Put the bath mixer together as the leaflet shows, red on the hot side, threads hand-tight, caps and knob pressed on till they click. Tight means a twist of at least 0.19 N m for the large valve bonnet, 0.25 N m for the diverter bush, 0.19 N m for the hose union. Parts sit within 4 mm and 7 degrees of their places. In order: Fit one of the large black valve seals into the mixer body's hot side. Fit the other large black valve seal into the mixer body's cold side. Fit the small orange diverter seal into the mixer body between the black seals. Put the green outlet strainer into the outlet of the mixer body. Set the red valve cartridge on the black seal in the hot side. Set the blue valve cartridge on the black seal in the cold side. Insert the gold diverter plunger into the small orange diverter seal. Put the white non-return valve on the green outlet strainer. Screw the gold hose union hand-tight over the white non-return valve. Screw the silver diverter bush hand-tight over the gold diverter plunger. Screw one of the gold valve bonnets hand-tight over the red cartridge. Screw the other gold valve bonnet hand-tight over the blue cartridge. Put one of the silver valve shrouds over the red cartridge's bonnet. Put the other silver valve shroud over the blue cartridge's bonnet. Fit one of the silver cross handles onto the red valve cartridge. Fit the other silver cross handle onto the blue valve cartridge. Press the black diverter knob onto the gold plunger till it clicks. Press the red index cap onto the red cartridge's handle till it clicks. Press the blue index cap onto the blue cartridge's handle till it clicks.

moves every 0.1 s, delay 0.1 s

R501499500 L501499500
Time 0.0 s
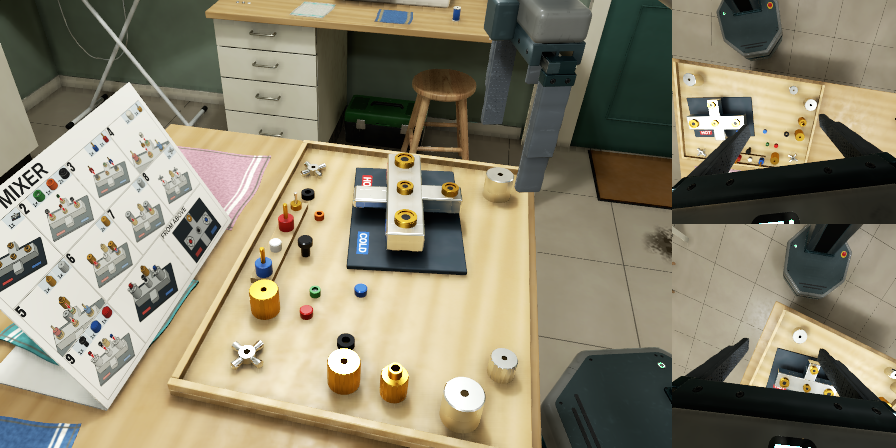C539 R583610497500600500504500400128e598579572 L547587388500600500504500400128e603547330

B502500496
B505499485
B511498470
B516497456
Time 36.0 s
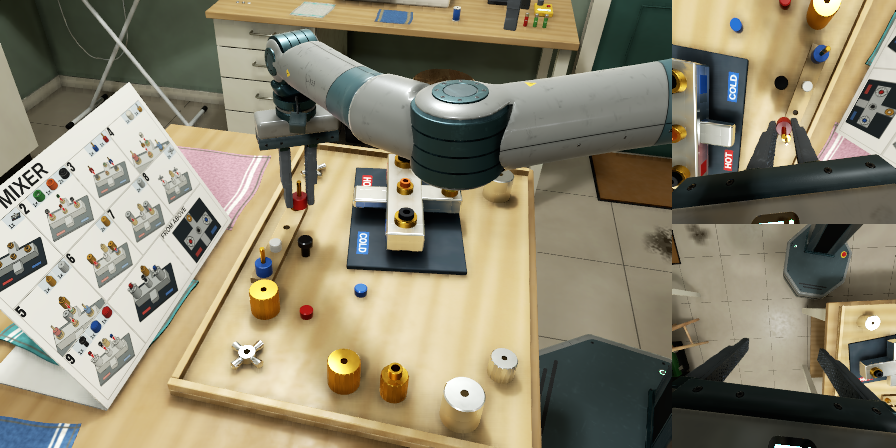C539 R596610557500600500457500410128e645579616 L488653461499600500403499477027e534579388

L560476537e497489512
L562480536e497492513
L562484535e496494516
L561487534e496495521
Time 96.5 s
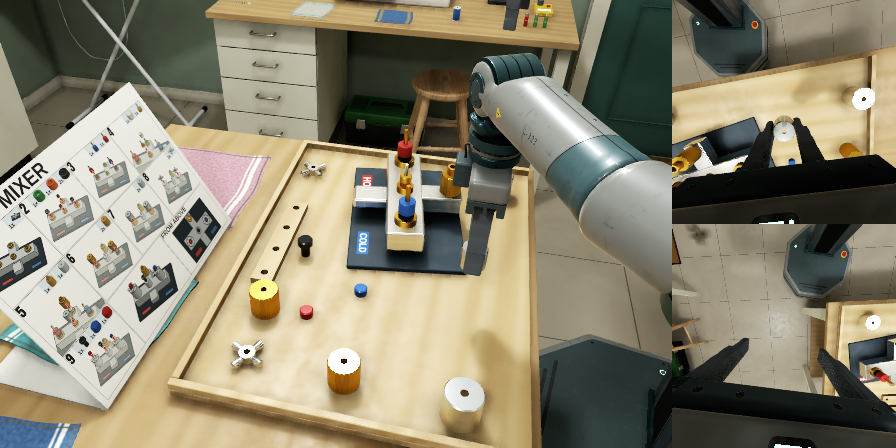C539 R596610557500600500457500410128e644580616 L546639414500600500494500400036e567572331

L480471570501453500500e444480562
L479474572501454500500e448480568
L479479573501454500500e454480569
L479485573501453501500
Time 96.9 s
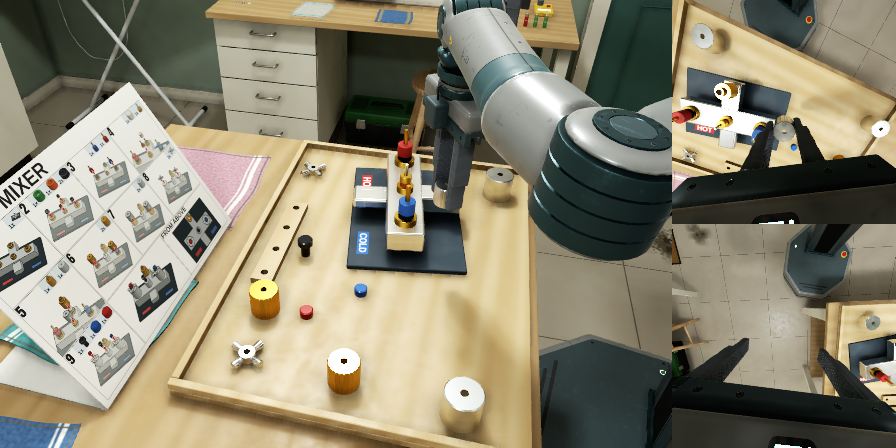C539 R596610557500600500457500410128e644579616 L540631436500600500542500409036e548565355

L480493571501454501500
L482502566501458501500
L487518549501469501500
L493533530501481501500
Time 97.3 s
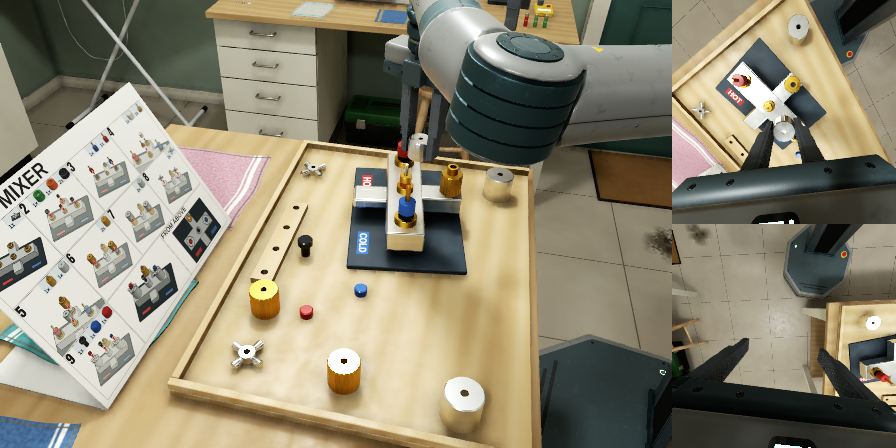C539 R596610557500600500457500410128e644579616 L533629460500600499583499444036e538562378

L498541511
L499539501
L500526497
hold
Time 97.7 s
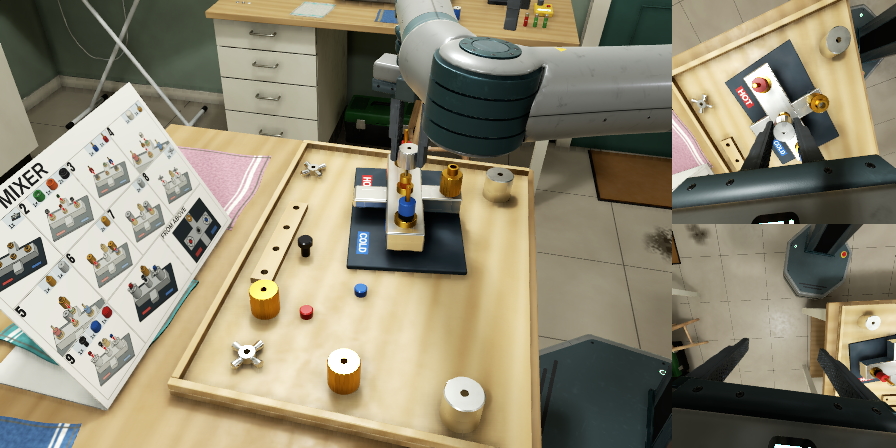C539 R596610557500600500457500410128e644579616 L532643465500600500589500454036e536569381

hold
hold
hold
hold
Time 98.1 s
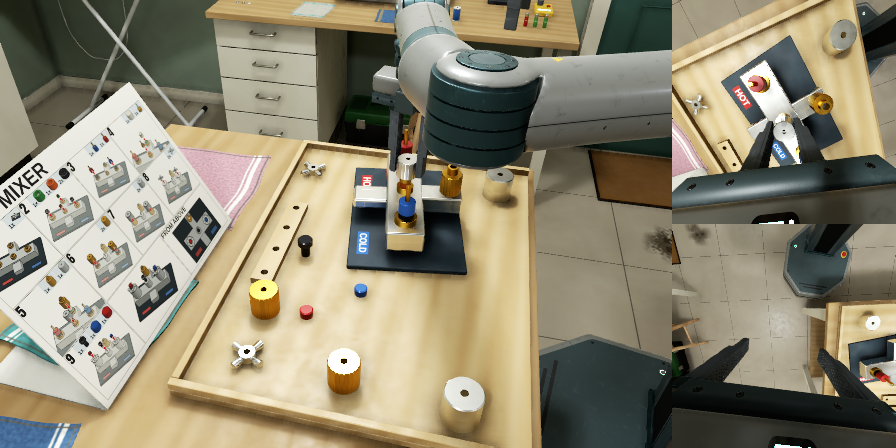C539 R596610557500600500457500410128e644579616 L531645465500600500589500454036e536569380

hold
hold
L500499499
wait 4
L501500500e499498504
L501501500
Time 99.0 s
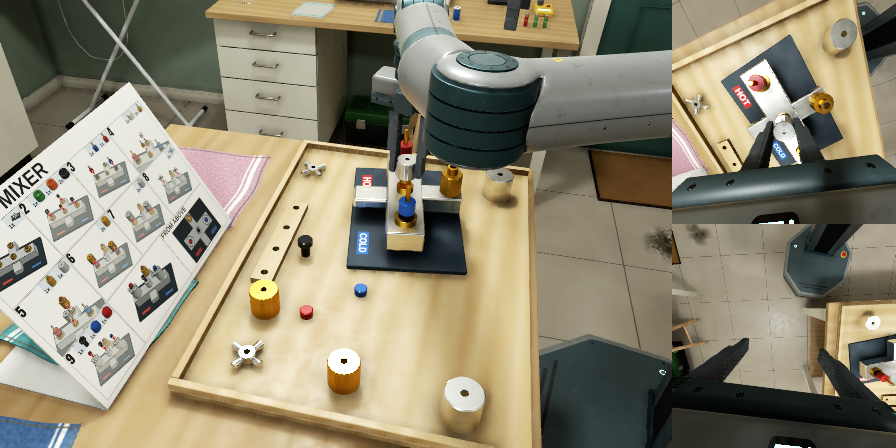C539 R596610557500600500457500410128e644579616 L531645465500600500589500454036e536569380

L501503500
L501504499
L501504499
L501504499
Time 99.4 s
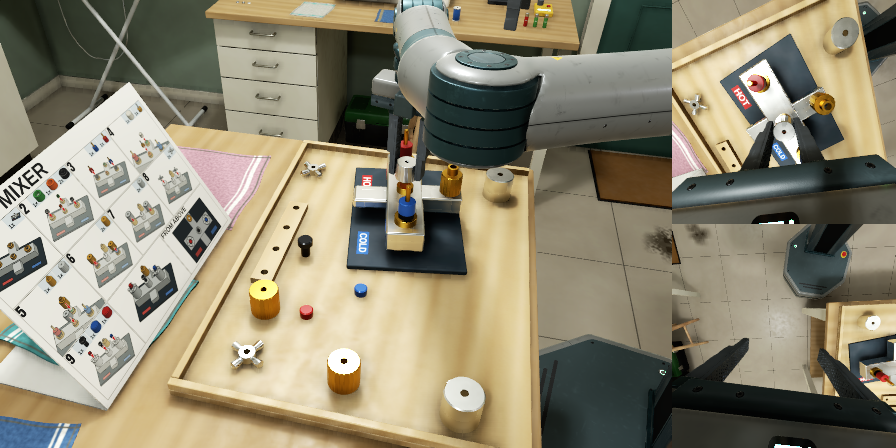C539 R596610557500600500457500410128e644579616 L531646465500600500589500454036e536570380

L502504500
L502505500
L501505500
L501505499
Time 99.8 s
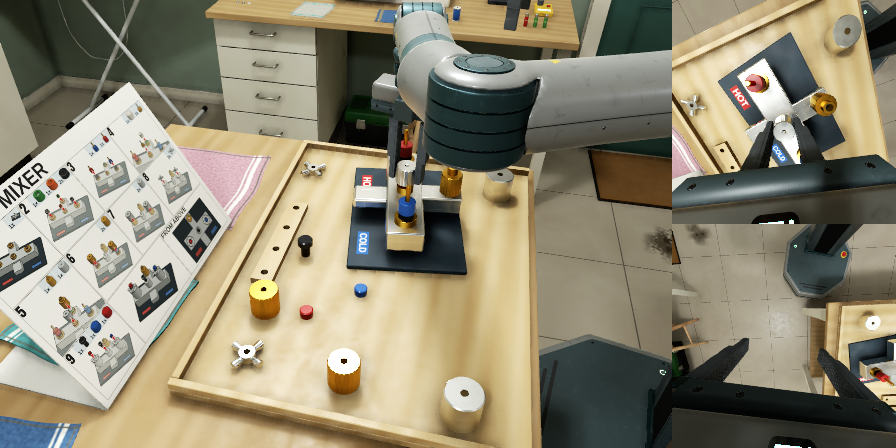C539 R596610557500600500457500410128e644579616 L531648465500600500589500454036e536571380

L500504499
L500504499
L500504499
L501503500
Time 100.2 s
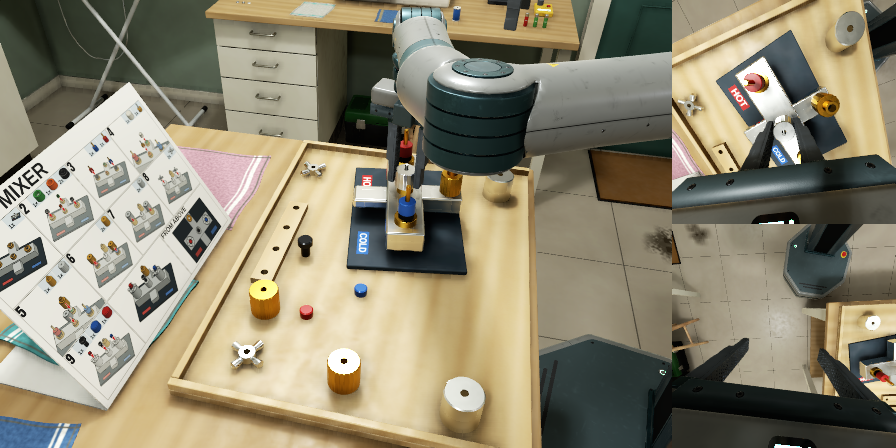C539 R596610557500600500457500410128e644579616 L531650465500600500589500454036e536572380

L501503500
L500503500
hold
L501499500
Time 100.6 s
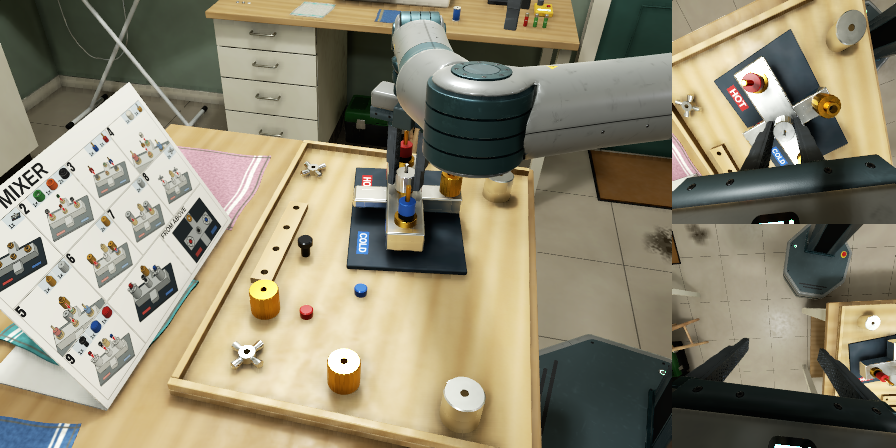C539 R596610557500600500457500410128e644579616 L531651465500600500589500454036e536572381

hold
hold
hold
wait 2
L500499500500523501500
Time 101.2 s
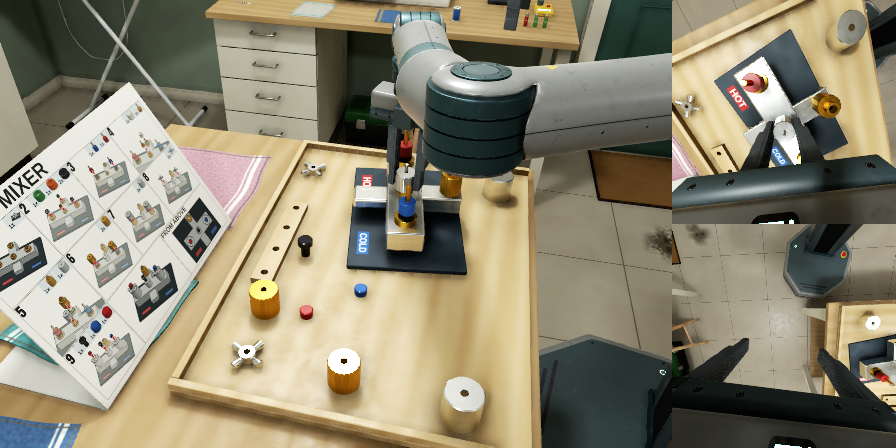C539 R596610557500600500457500410128e644579616 L531651465500600500589500454036e536572380

L500499500500547501500
L500499500500564501500e499501504
L500499500500568501500
L500499500500569501500
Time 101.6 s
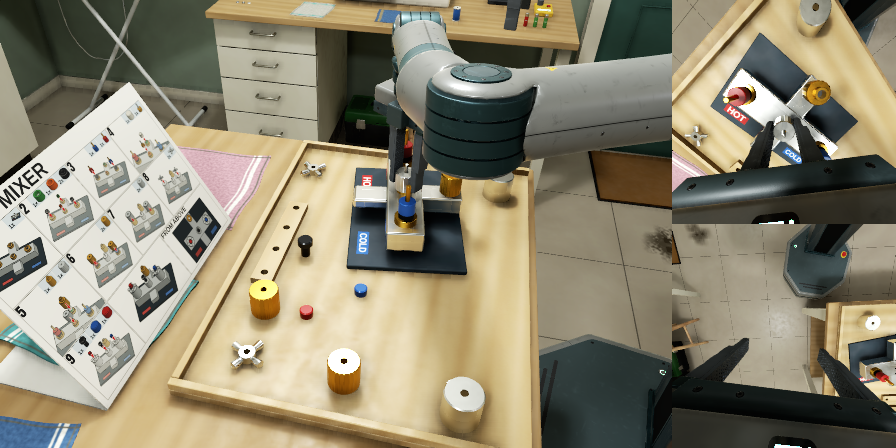C539 R596610557500600500457500410128e645579616 L531651465500600500551500414036e536573380

L500499500500569501500e500498502
L500499500500569501500
L500499500500569501500
L500499500500569501500e499499502
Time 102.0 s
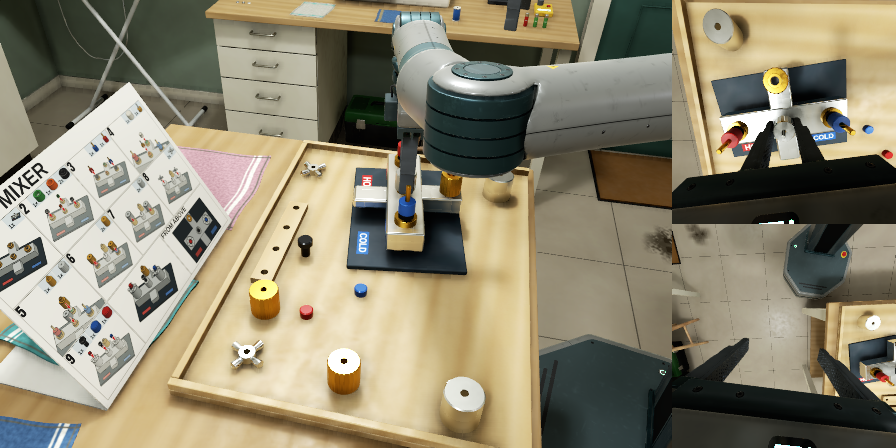C539 R596610557500600500457500410128e644580616 L531651465500600500470500405036e536572380

L500499500500569501500
L500499500500569501500
L500499500500569501500
L500499500500569501500e500498501
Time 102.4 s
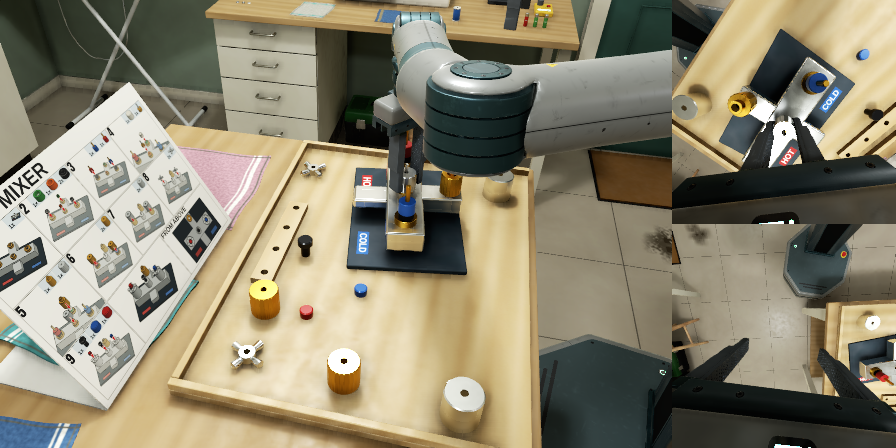C539 R596610557500600500457500410128e645579616 L531651465500600500409500459036e536572380

L500499500500569501500
L500499500500569501500
L501499500500569501500e500499501
L501499500500569501500
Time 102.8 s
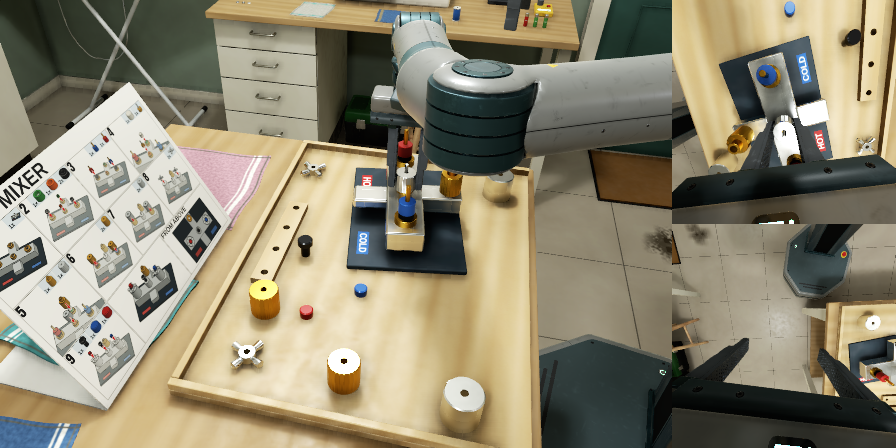C539 R596610557500600500457500410128e644580616 L531651465500600500409500542036e536572381

L501499500500569501500
L501499500500569501500e499500502
L501499500500569501500
L501499500500569501500
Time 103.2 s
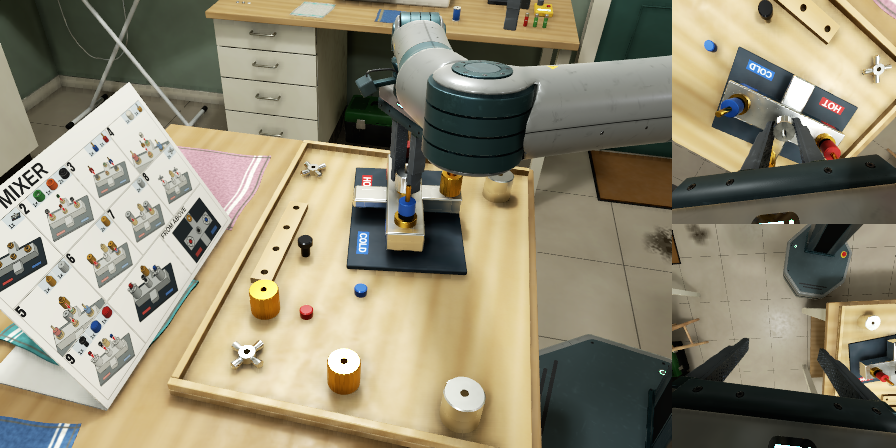C539 R596609557500600500457500410128e644579616 L531651465500600500481500598036e536572381

L501499500500569501500e500499501
L501499500500569500500
L501499500500569500500
L501499500500566500500e499501503
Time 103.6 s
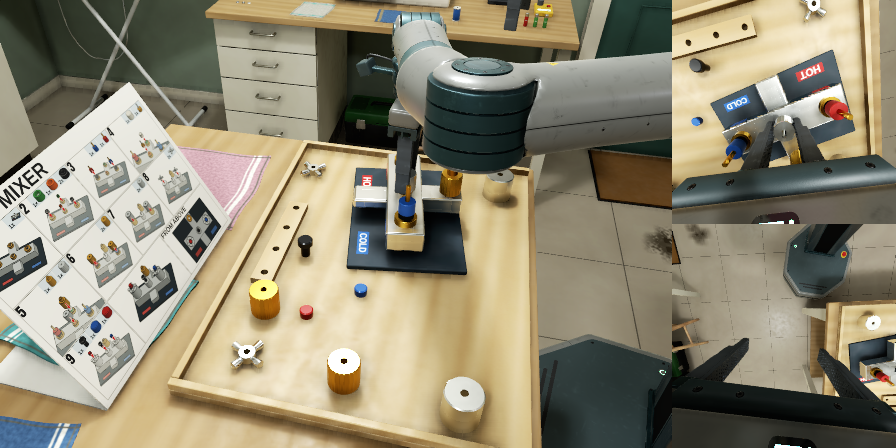C539 R596610557500600500457500410128e644580616 L531651465500600500552500585036e536572381

L501499499500531500500
L500500499500486500514
L500500499500451500513e499501504
L500499500500436500500
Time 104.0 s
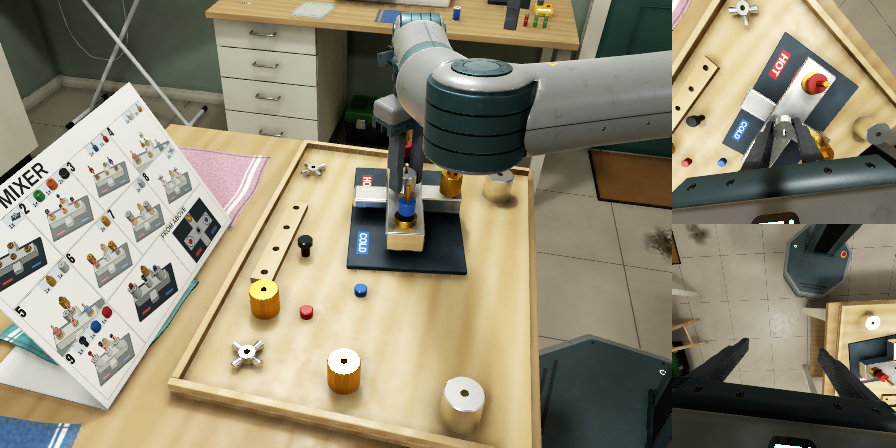C539 R596610557500600500457500410128e645579616 L531652465500600500571500570050e536572380

L501499500500432500500
L502500500500431500500e500500502
L502500499500431500500
L501499499500431500500
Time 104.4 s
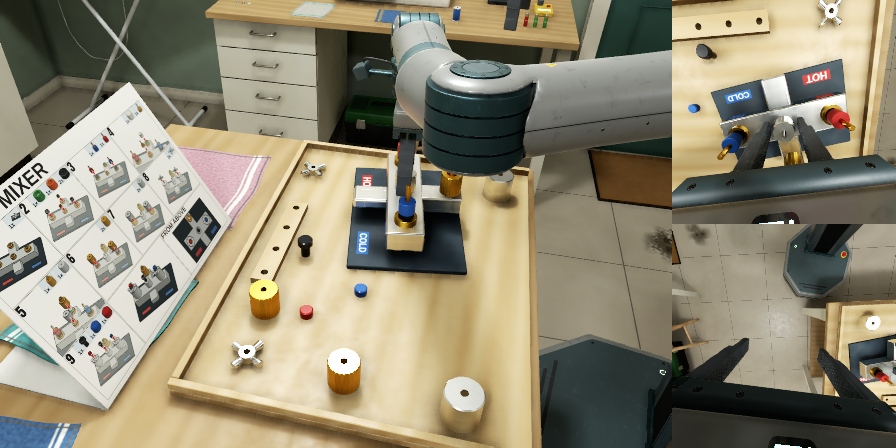C539 R596610557500600500457500410128e644580616 L531652465500600500497500600049e536572381

L501498500500431500500
L501499500500431500500e499499502
L501499500500431500500
L501498499500431500500
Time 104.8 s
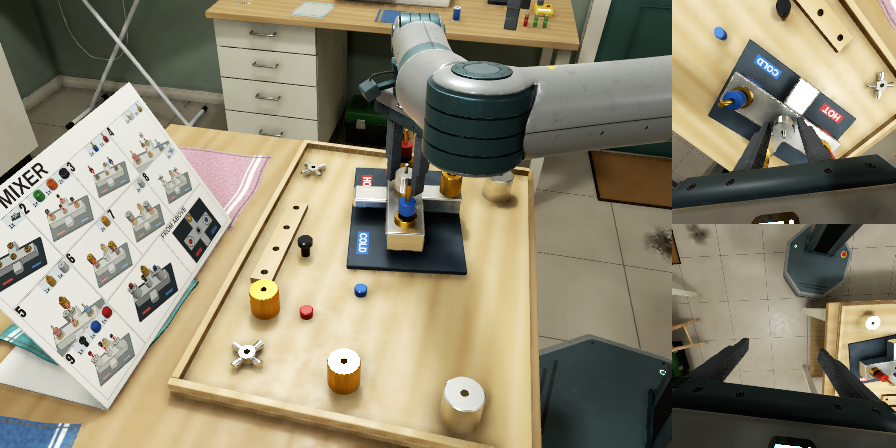C539 R596610557500600500457500410128e644579616 L531651465500600500417500555049e536572381

L501499499500431500500
L501499499500431501500e500500500
L501499500500431500500
L501499500500431500500
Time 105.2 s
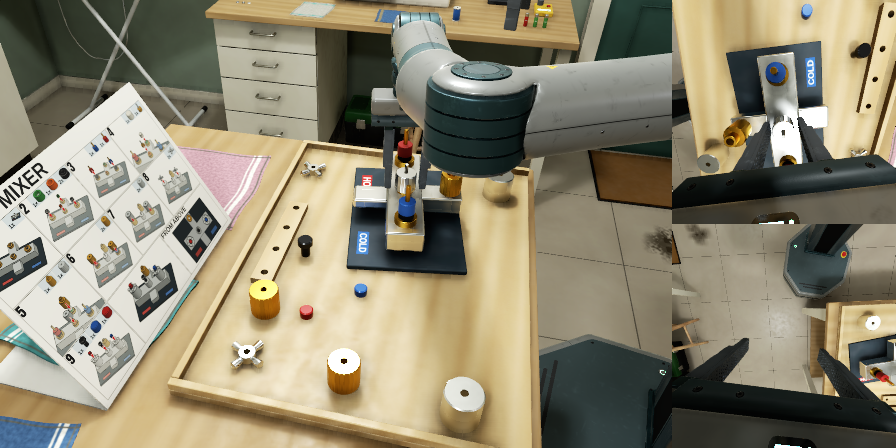C539 R596610557500600500457500410128e644580616 L531652465499600500401499484049e536572381

L501498500501431500500
L501499500501431500500e499500501
L501499500501431500500
L501499500500431500500
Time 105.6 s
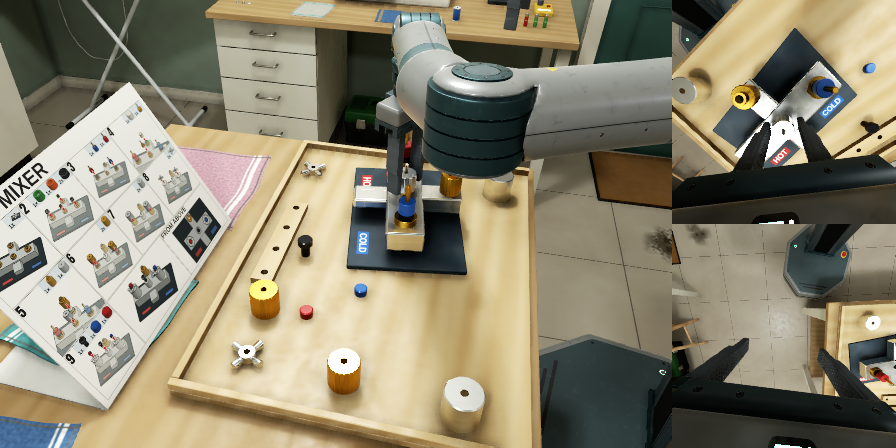C539 R596609557500600500457500410128e644579616 L531651465499600500456500410049e536572380

L502500499500431500500
L501499499500431500500e500500500
L501499499501431500500
L501499499501431500500
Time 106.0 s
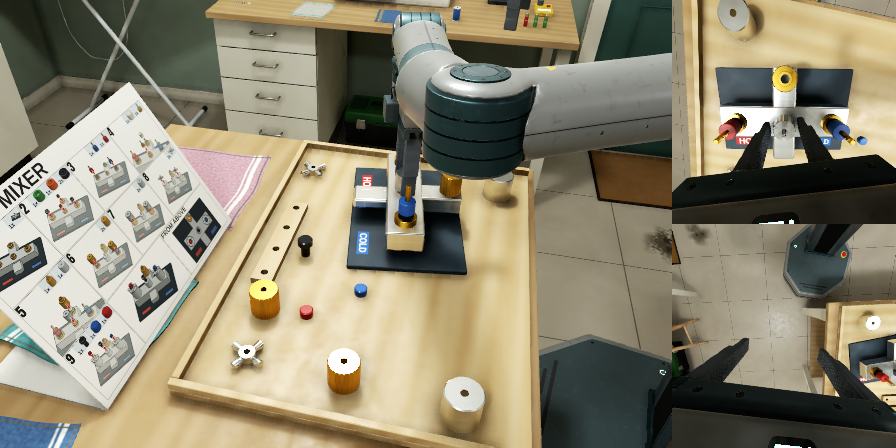C539 R596610557500600500457500410128e644580616 L531652465499600500538500407049e536573380

L501498499501431500500
L501500499500460500500
L501500500500506500500e499498503
L501500500500545500479
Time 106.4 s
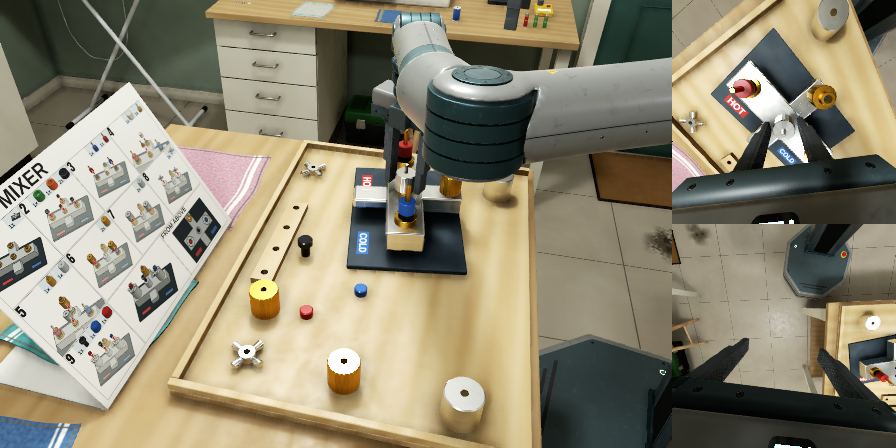C539 R596610557500600500457500410128e644580616 L531652464500600500581500441049e536573380

L501499500500563500500
L502500499500568500500
L501500500500569500500e499500504
L501500500500569500500
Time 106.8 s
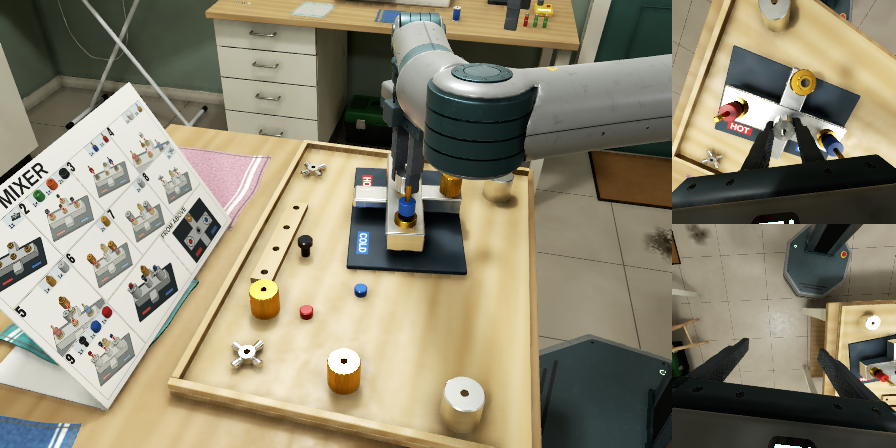C539 R596610557500600500457500410128e644579616 L531651465500600500520500402036e536573380

L501500499500569501500
Re499500500 L502500499500569501500e499499502
L502500499499569501500
L502500499499569501500
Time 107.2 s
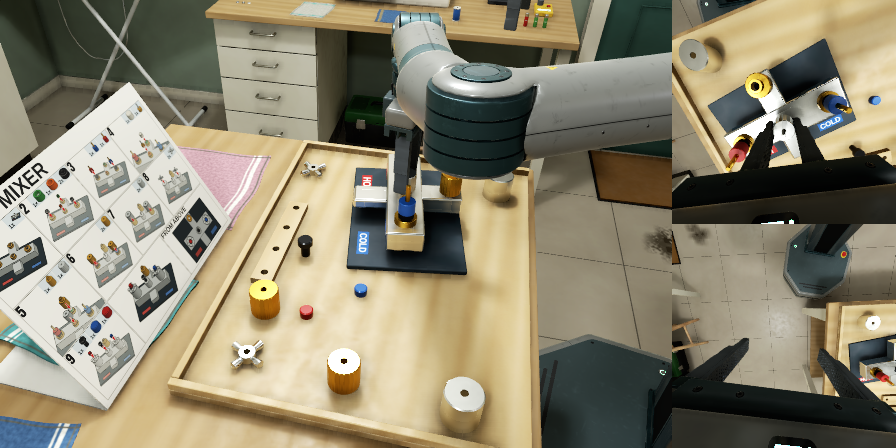C539 R596610557500600500457500410128e645579616 L531652465500600500432500427036e536572380

L501500499499569500500
L501500499499569500500e499499503
L501500499499569501500
L500499499499569501500
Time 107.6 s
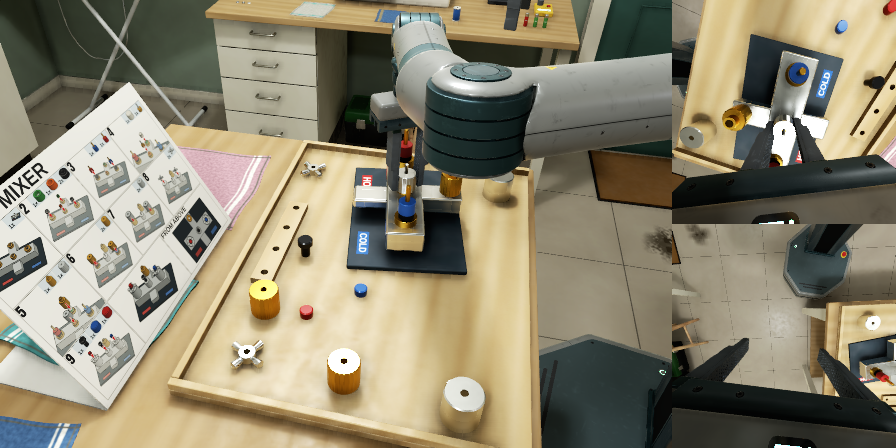C539 R596610557500600500457500410128e645579616 L531652465500600500400500492036e536572381

L500499498499569501500e499500503
Re498503499 L499499498500569501500
L499499498500570501500e500496501
L499499498500569501500
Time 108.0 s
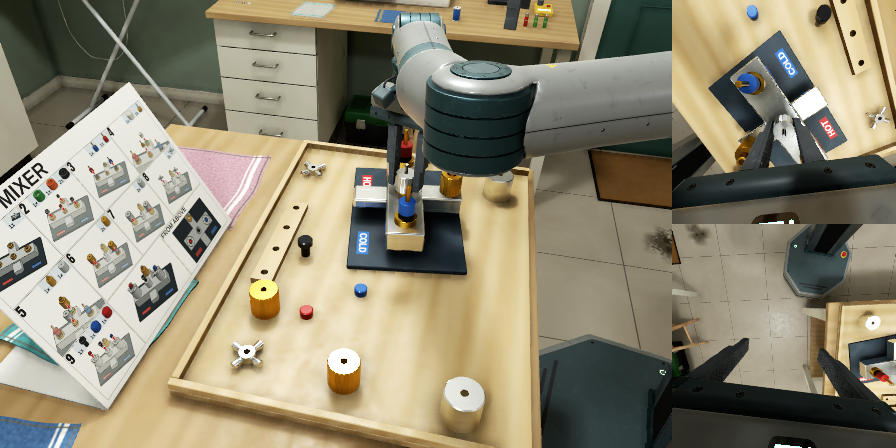C539 R596610557500600500457500410128e645579616 L531652465500600500436500577036e536572380

L499499499500569501500
L499500499500569501500
L499500499500569501500e499501503
L499500499500569501500
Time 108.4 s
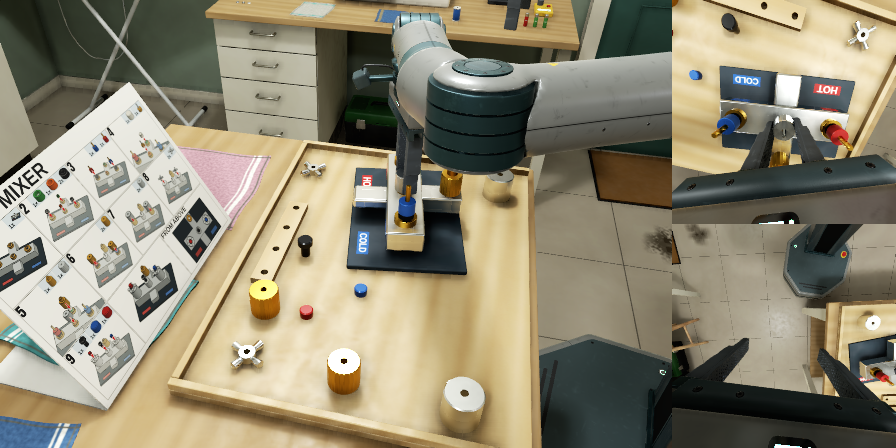C539 R596610557500600500457500410128e644579616 L531652465500600500504500600036e536572381

L499500499500569501500
L499500499500569501500e500498501
L499500499500559501500
L499500499500537501500
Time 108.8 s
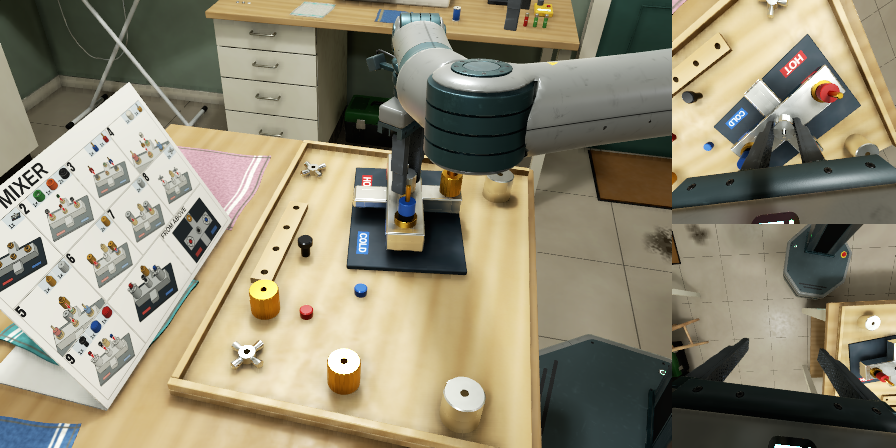C539 R596610557500600500457500410128e644579616 L531652465500600500582500557036e536571381

hold
hold
hold
hold
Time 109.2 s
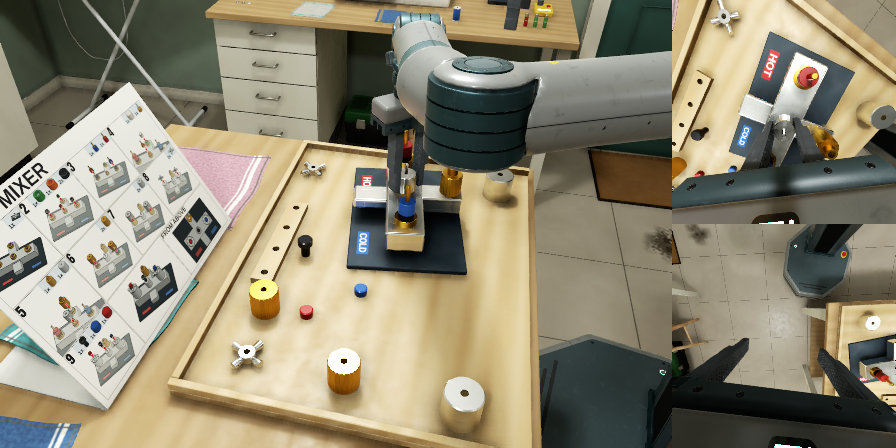C539 R596610557500600500457500410128e644579616 L531652465500600500590500544036e536571381

L501499499500500500500
hold
hold
hold
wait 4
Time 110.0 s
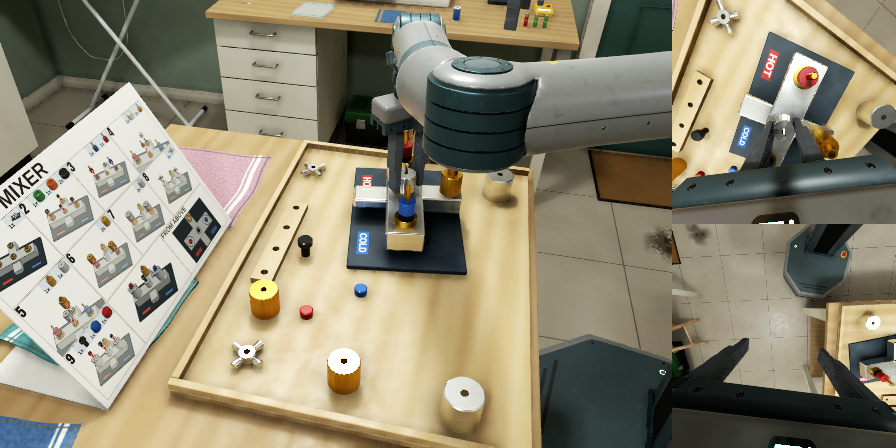C539 R596610557500600500457500410128e644579616 L531652465500600500590500544036e536571381

L500499500500480501515
L500500501500460501513
L500500501501444501500
L501500500501437500500e500501501
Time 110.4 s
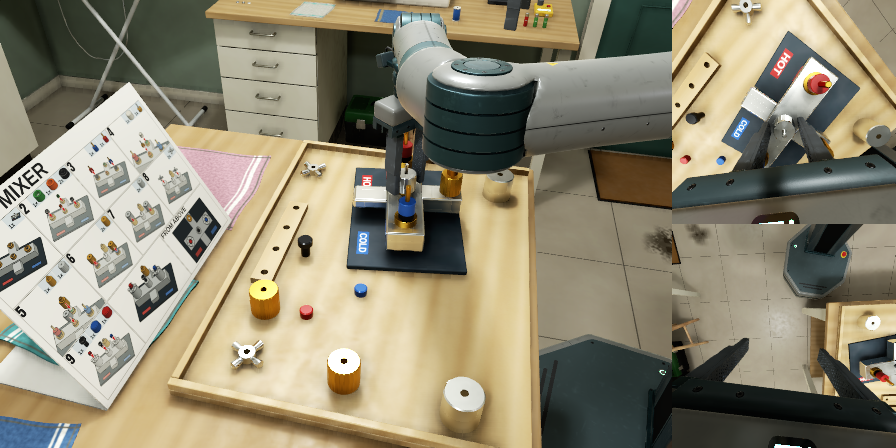C539 R596610557500600500457500410128e644579616 L531652465499600500559500581049e536572381

L501499499501433500500
L501498499500431500500
L501498500500431500500e499498502
L501499500500431500500
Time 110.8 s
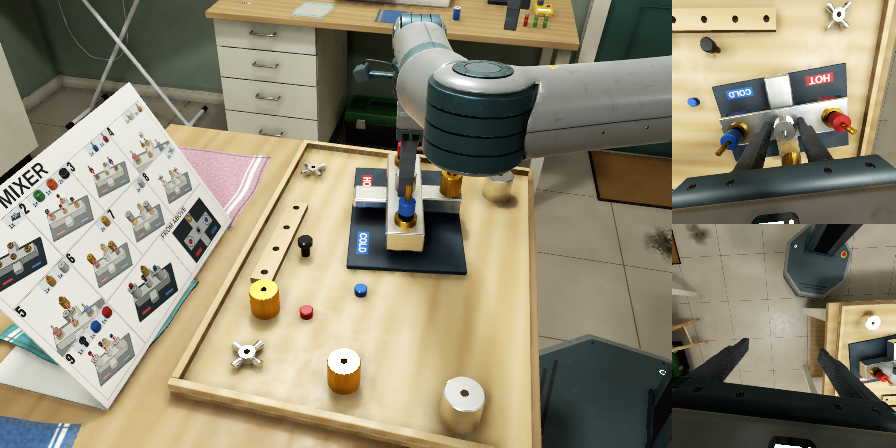C539 R596610557500600500457500410128e644580616 L531652465500600500480500598049e536572380

L501499500500431500500
L501500500500431500500
L501499500501431500500e500501500
L501499500501431500500
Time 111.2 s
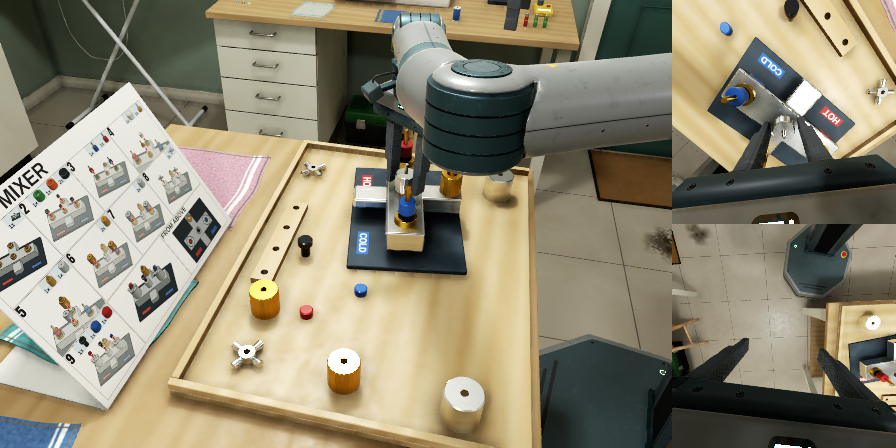C539 R596610557500600500457500410128e644579616 L531652465500600500419500558049e536572381

L501499499500431500500
L501499499500431500500
L501499499500431500500e499501503
L501499500500431500500
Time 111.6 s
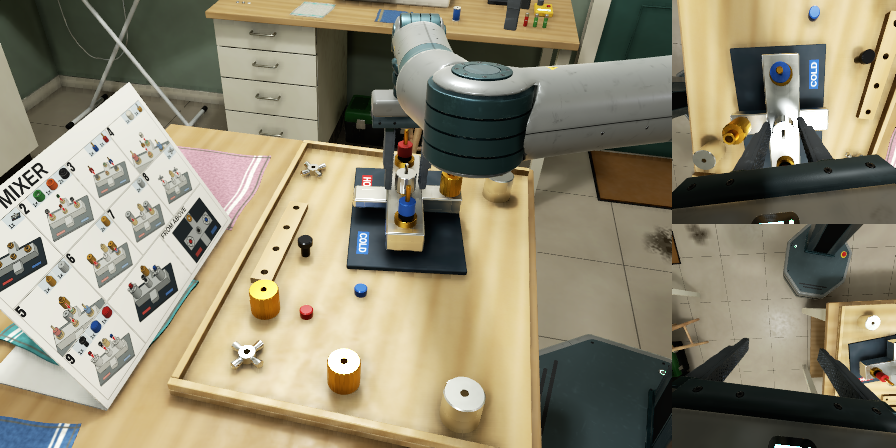C539 R596610557500600500457500410128e644580616 L531652465499600500403499478049e536573380

L501499500501431500500
L501500500501431500500e500501501
L501499499501431500500
L501499499500431500500
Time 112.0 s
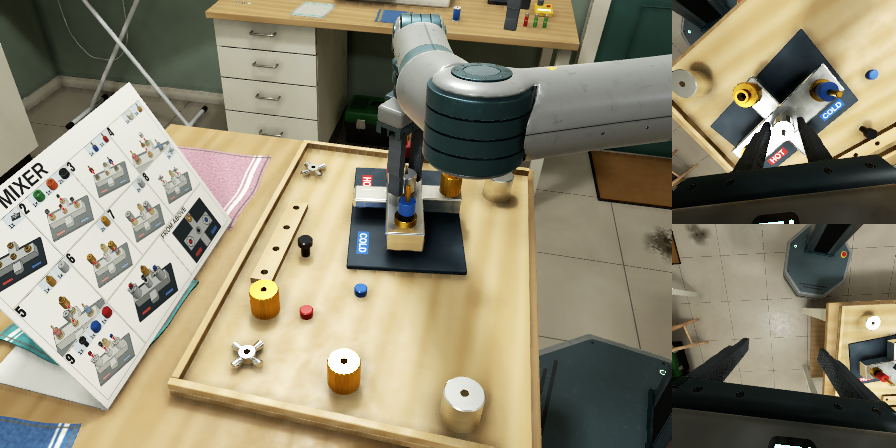C539 R596610557500600500457500410128e644580616 L531652465499600500462500408049e536573380

L501498499500431500500e499499503
L501499500500431500500
L501499500501431500500
L502500500501431500500
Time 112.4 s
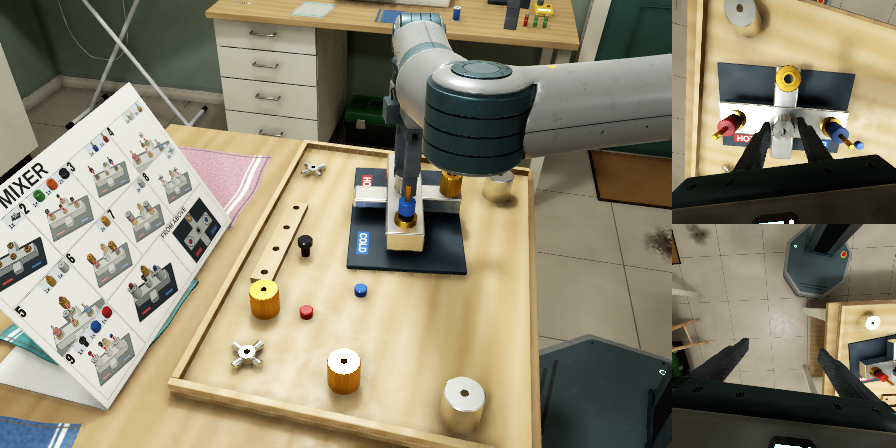C539 R596610557500600500457500410128e644579616 L531652465499600500534500406049e536573381

L501499500501431500500e500500500
L501499500500453500500
L501499500500497500500
L502499499500538500479
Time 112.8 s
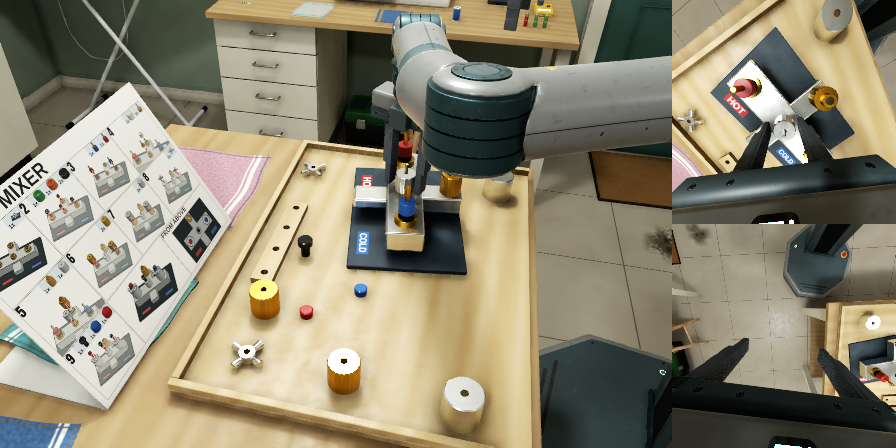C539 R596610557500600500457500410128e644580616 L531652465500600500579500439049e536572381

L502499499500560500500
L501499499500567500500e499499501
L501499499500569500500
L501499499500569500500
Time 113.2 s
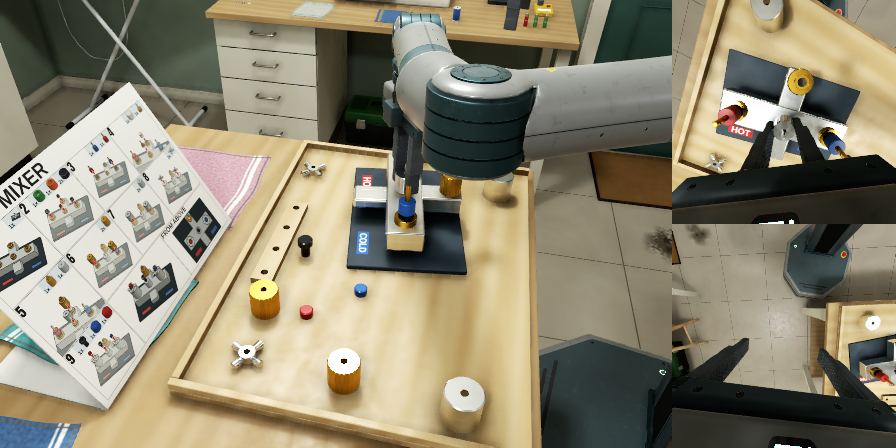C539 R596609557500600500457500410128e645579616 L531652465500600500514500401037e536572380

L501499499500569500500
L501499499500569500500e500498501
L501499499500570500500
L501499500499570500500
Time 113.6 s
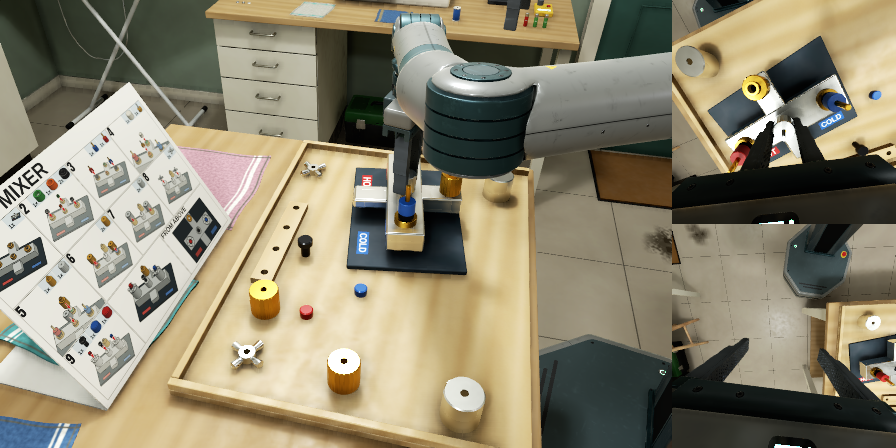C539 R596610557500600500457500410128e644580616 L531652465500600500435500424037e536572380

L501499500499569501500
L501500500499569501500e499498502
L501500499499569501500
L501499499499569501500
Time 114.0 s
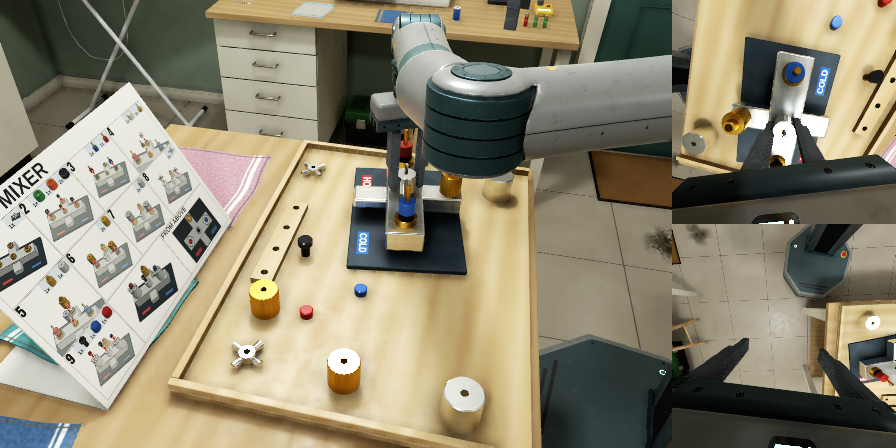C539 R596610557500600500457500410128e644579616 L531652465500600500400500498037e536572381

L501499499500569501500
L500500499500569501500e499499502
L500500499500569501500
L500500499500569501500
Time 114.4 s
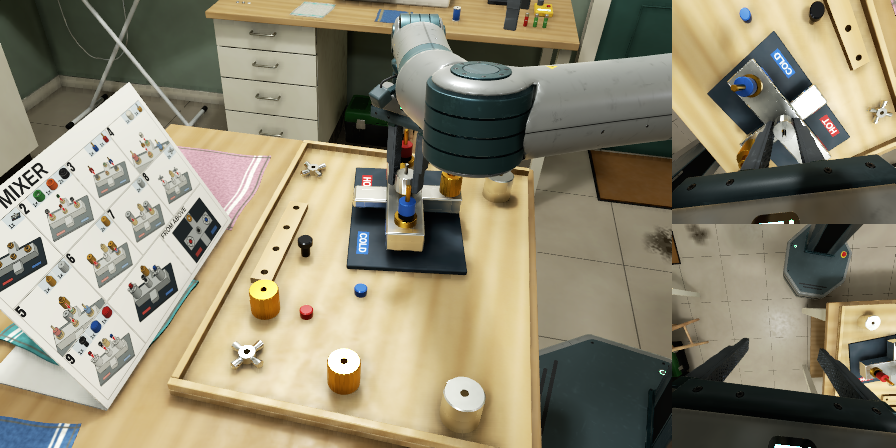C539 R596609557500600500457500410128e645579616 L531652465500600500433500574037e536572381

L500499499500569501500
L500499500500569501500
L500499500500569501500e500498502
L500500500500569501500
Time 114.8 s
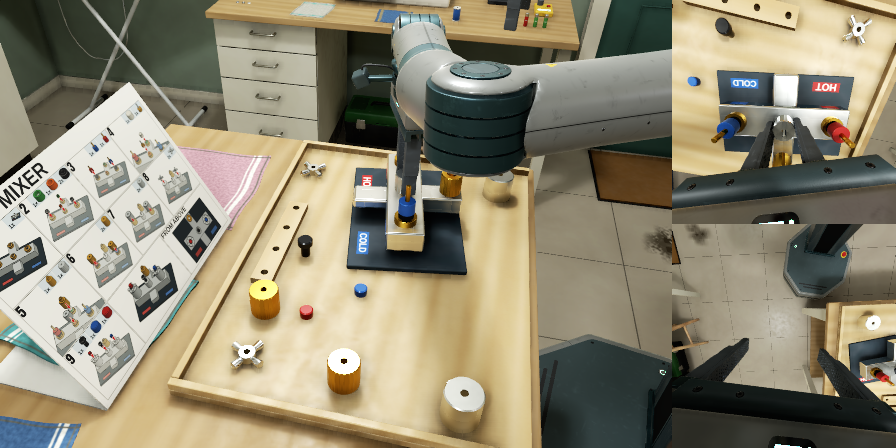C539 R596610557500600500457500410128e645579616 L531652465500600500521500598037e536572381

L500500500500569501500
L500499500500569501500e499499502
L500499500500556501500
L500499500500513501500
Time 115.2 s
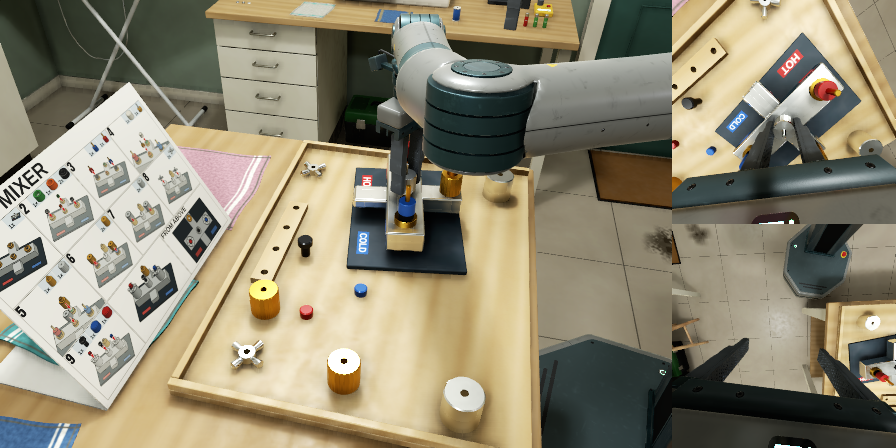C539 R596610557500600500457500410128e645579616 L531652465500600500582500557037e536571381

L500499500500470501514
L500499501500442501513e500500502
L500500500501433500500
L501499500501431500500
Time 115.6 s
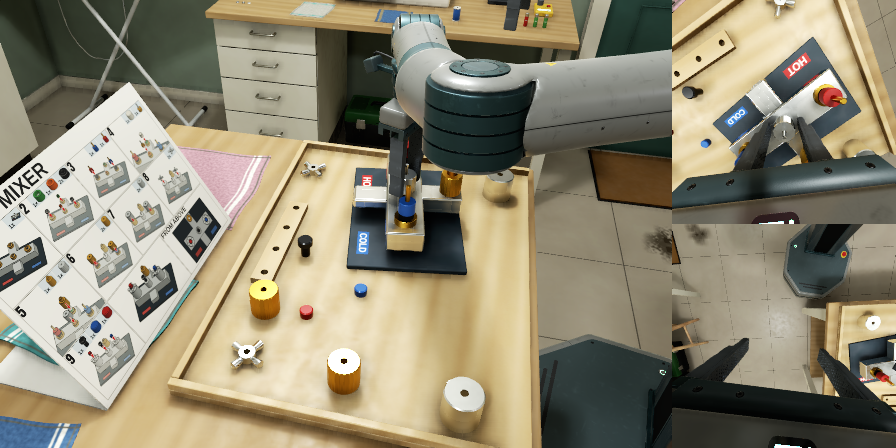C539 R596610557500600500457500410128e644580616 L531652465500600500540500592050e536572381

L501498499500431500500e500499500
Re500500500 L502499499500431500500
L501500500500431500500
L501499501500431500500
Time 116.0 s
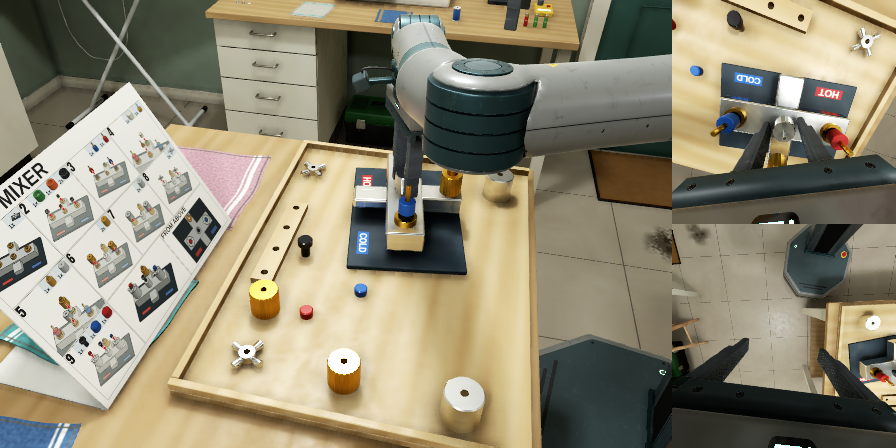C539 R596609557500600500457500410128e644579616 L531652465500600500457500590050e536571381

L501500500500431500500
L501499500500431500500
L501499499500431500500
L501499499500431500500e500500500
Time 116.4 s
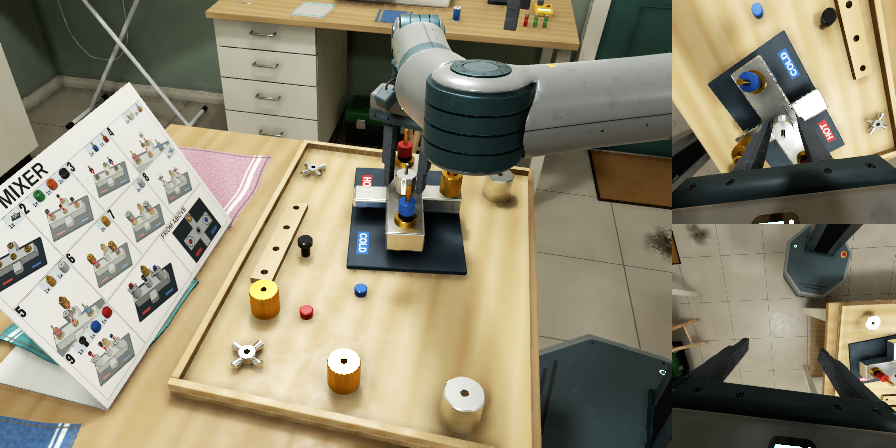C539 R596610557500600500457500410128e644579616 L531652465500600500404500528050e536572381

L501499499500431500500
L502498499500431500500
L502498500500431500500
L502499499500431500500
